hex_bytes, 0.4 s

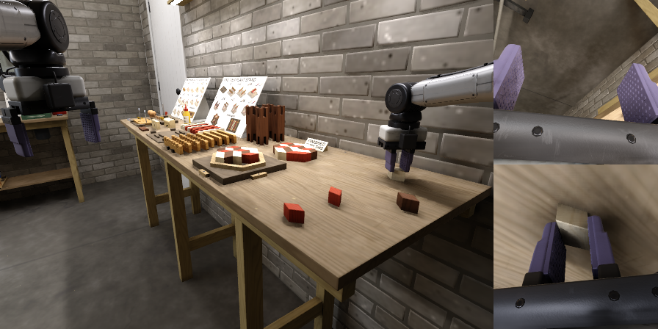R 386 237 674, 0 100 0, 99 0 -12, 25. L -318 96 449, 0 100 0, 57 0 82, 94. Base. Camera 274, -1 31 95, 100 3 0

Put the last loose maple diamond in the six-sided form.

8087E7792800800800FEA800800800800800800000800800800
